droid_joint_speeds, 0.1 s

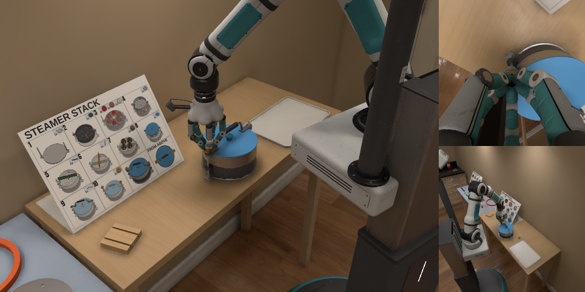R joints -45 22 117 0 41 139, 386 331 1018, 0 0 -100, -7 -100 0, 11, tips 0 -14 147, 13 -4 146, 8 11 146, -8 11 147, -13 -4 147. Torso joints 774. Base. Camera -522 874 1763, 68 -44 -58, -55 -83 -2

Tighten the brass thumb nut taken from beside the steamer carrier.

[0.00, -0.02, 0.01, -0.01, 0.01, -1.78, 0.93, 0.000, 0.000, 0.000, 0.000, 0.000, 0.000, 0.000, 0.000, 0.000, 0.000, 0.000, 0.000, 0.000, 0.000, 0.000, 0.000, 0.000, 0.000, 0.00]
